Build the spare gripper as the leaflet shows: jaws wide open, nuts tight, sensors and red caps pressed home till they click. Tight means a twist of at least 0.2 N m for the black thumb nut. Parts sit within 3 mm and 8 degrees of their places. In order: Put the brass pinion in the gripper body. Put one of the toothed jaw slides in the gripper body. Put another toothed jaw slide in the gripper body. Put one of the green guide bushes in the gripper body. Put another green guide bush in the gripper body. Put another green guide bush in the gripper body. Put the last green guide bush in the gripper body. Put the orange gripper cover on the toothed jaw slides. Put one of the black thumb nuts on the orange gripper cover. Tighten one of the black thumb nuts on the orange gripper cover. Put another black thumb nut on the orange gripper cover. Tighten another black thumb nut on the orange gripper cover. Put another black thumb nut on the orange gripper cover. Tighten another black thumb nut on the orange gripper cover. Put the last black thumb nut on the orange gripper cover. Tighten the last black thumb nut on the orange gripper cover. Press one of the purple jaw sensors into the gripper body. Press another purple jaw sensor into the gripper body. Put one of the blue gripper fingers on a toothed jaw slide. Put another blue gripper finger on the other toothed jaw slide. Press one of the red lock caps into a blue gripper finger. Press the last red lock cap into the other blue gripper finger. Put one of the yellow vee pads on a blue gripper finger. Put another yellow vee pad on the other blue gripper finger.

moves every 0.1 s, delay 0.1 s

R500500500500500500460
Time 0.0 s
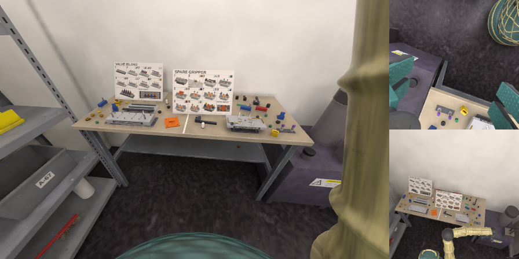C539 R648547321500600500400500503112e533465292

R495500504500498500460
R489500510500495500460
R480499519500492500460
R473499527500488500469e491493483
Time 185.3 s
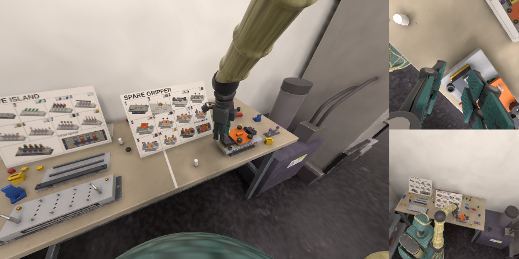C539 R527594358508600503547494588035e537455269

R453500495497458495500
R453500495496458495500
R453500496496458495500e501504515
R453500496495458494500e501506518
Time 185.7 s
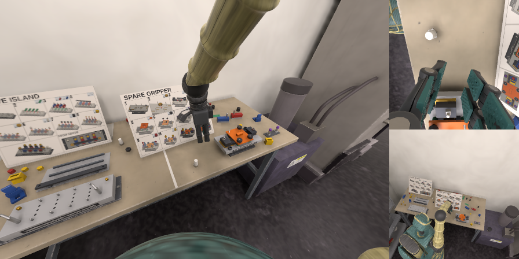C539 R506593356515599506484497599035e536456272

R453500496494458494500e499508520
R454500495494459494500e497509522
R453500495493459494500e495510524
R453501495493459493500e493512527
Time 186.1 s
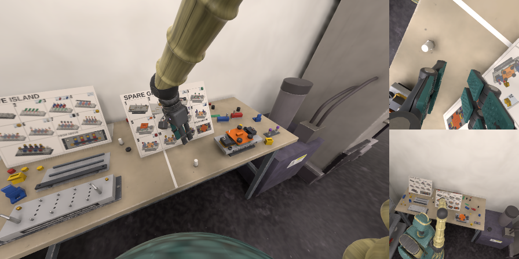C539 R486593355520598508428510569035e535459280

R453501496492459493500
R454500496491459493500
R454500495491459492500
R453501495491460492500e484521529
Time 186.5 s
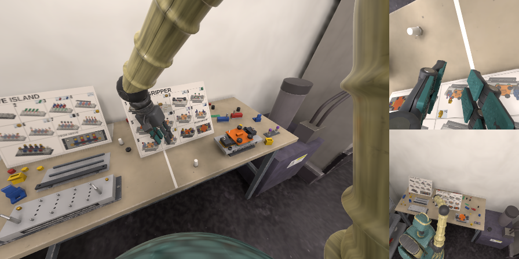C539 R465593353526596510404525510035e531466292

R453501495490460492500e483523530
R454501496489460492500e479524528
R454500496489461491500e477526526
R457501495489463491500e478528527
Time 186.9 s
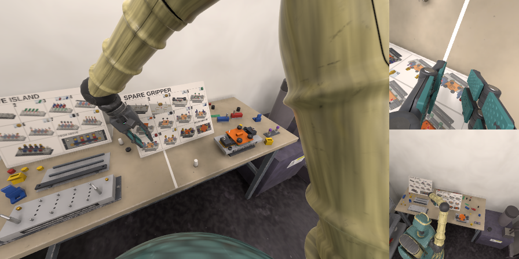C539 R444593352532594512421533449035e522475305

R460501496489466492500e484534534
R465501499489467492500e485534532
R469501503490468492500e483532526
R471500505489469492500e486537529
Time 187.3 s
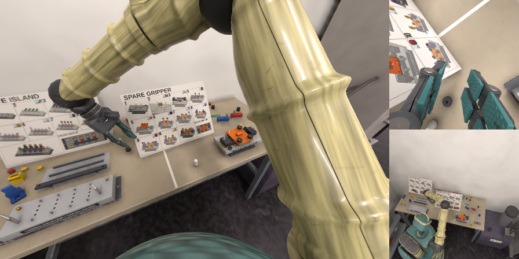C539 R427593351537592514463529412035e514489318

R477501511488469492500e488536526
R483502517488468491500e488534522
R490504523488468491500e492533521
R496508529488469491500e495530519
